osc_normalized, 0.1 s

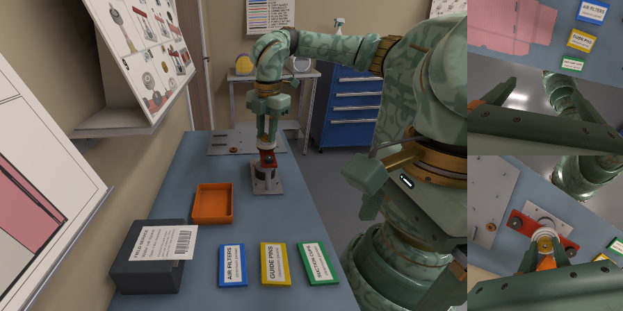R 447 -125 147, 0 0 -100, -68 73 0, 28. L 346 272 188, 0 0 -100, 0 -100 0, 110. Base. Camera 531 438 434, 2 -85 -53, -100 1 -4

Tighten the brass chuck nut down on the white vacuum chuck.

[0.000, 0.000, 0.000, 0.005, -0.002, -0.345, 0.59, 0.000, 0.000, 0.000, 0.000, 0.000, 0.000, -1.00, 0.000, 0.000, 0.000]
